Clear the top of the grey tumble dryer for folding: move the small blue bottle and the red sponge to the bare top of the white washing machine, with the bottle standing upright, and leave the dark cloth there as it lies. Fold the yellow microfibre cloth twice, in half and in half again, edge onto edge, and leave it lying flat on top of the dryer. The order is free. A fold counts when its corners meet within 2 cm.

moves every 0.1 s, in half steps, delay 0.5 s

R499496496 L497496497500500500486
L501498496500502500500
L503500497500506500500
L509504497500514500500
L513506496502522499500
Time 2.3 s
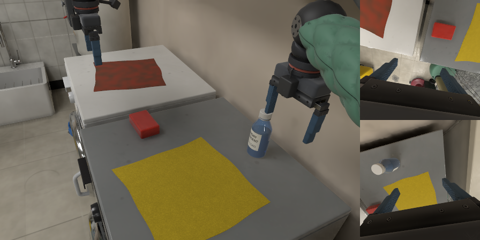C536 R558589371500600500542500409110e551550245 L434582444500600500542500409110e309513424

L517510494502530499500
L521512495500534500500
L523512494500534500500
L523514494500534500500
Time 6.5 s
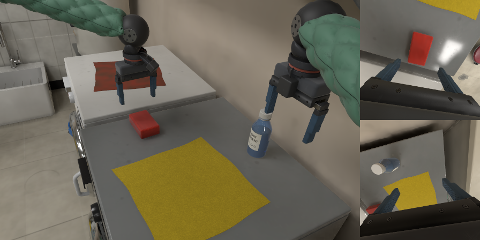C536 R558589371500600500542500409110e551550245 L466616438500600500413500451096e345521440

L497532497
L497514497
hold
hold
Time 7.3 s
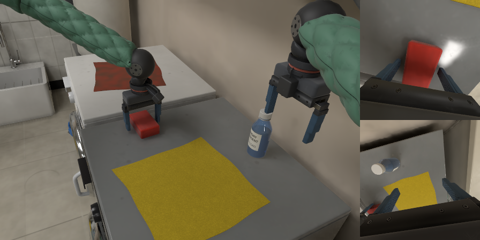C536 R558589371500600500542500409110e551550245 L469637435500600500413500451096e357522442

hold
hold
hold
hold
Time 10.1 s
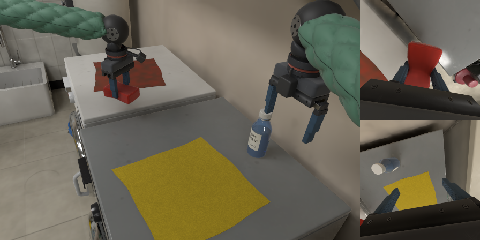C536 R558589371500600500542500409110e551550245 L447619459500600499455499411052e323537437

L457502540501468502500
L463512534502472499500
L474538524502482499500
L487560511500492500500
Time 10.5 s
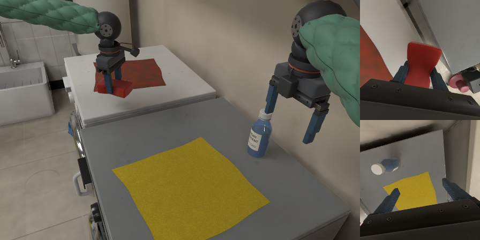C536 R558589371500600500542500409110e551550245 L439619467500600500475500403052e320529434

L494564502500496500500
L497552499
L497534497
L499520496
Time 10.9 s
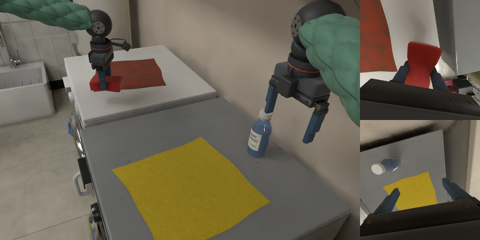C536 R558589371500600500542500409110e551550245 L430622476500600500497500400052e318524432

L499508496
L499500496500500500532
hold
hold
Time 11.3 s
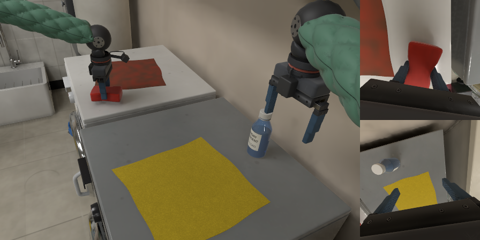C536 R558589372500600500542500409110e551550245 L429636477500600500500500400052e319531434

hold
hold
hold
hold
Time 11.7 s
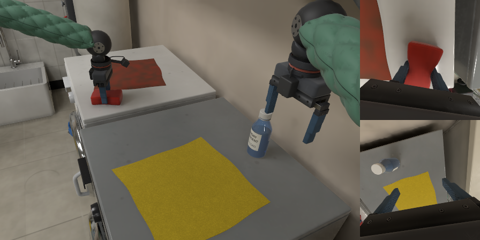C536 R558589371500600500542500409110e551550245 L429638477500600500500500400053e319532435

hold
hold
R490500495 L499484498
R481504494 L499468496
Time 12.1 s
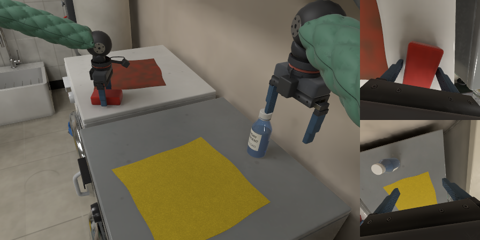C536 R558589371500600500542500409110e551550245 L429638477500600500500500400084e319532435

R473508490 L499442496
R466510486 L502422493
R454514484 L519416481e507498502
R448518484 L538428464500498500516
R442522484e500516500 L558456447500496500500
